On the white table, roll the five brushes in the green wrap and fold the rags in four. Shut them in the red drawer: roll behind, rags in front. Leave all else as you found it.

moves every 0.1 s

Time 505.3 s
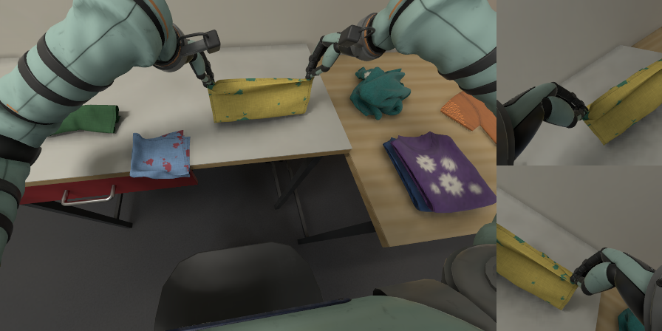C564 R537570344469595493486502599000t511543600i517540602m504547604e615549285 L481570335530595502513498401000t513456600i519454605m504457603e406559286 E492550

R498509517493500498500 L496510517493500498500
R497509518493500498500 L496510518493500499500
R498509517493500499500 L497509518493500499500
R499509517493500499500 L497509516493500499500
R498510515493500499500 L497510514493499499500
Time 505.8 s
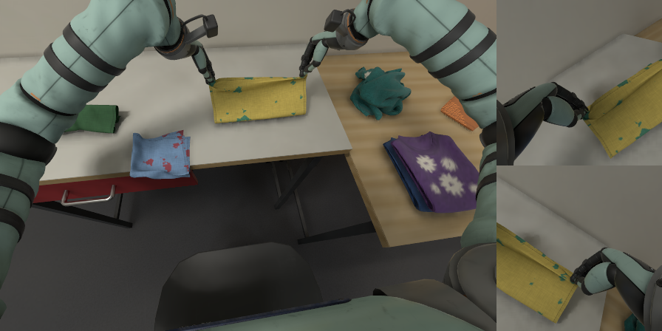C564 R536576353471593480486517598000t511543599i517540602m504547604e608552292 L479576344532594488513483402000t514455600i519454605m506457604e411561287 E492550

R497511513493500499500 L497512512493499499500
R498512513494500499500 L497512511493500499500
R499513513493500498500 L497512511494500499500
R498512513493501498500 L497511511493500499500
R498511512494500499500 L497510510493500499500
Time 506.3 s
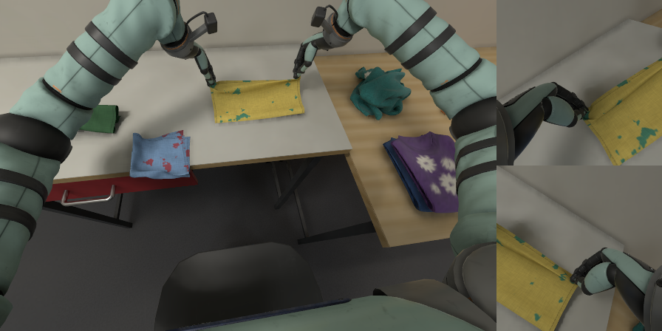C564 R535583360473590466487531594000t511543599i517540602m504547604e599554298 L478583351534591475513469406000t514455600i519454605m506457604e416562289 E492550

R499506507496500499500 L497506505
Rm500489495
L499498498
hold
Rt506520488i499486492
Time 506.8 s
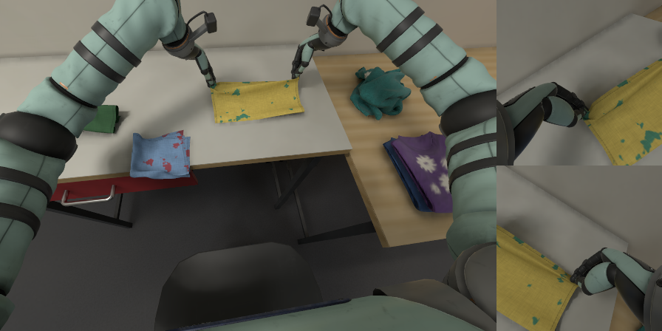C564 R535585362474589463487535593000t510544599i517539602m501546605e597554300 L478585353535590473513466407000t514455600i519454605m506456604e417562290 E492550

hold
R500500500 L499500500
R501504501499500500500i499486492m503489495 L499503501498500500500
R502508503498500500500t506520487m503489494 L499506503497500500500
R502510504497500499500i499485492m503488494 L499508505497500500500
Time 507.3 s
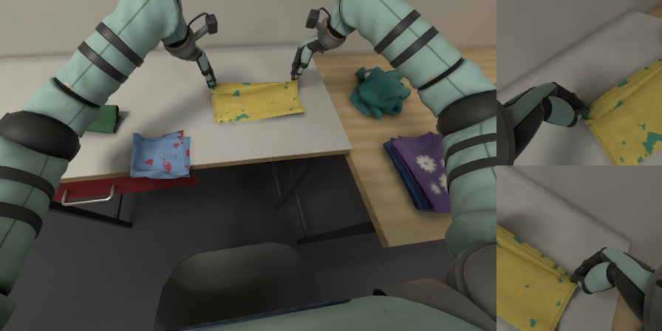C564 R535588363473588462487536592000t511544600i517539602m502546605e596555300 L478587354535589470513464408000t514455600i519454605m506456604e419562290 E492550

R502510505497500499500t506521487 L500509506497500500500
R501508504497500499500 L500507503497500500500
R501506502498500499500i499485491 L499506501498500500500
R500505500498500499500 L498505500498500499500
R500505499498500499500 L498505500498500499500
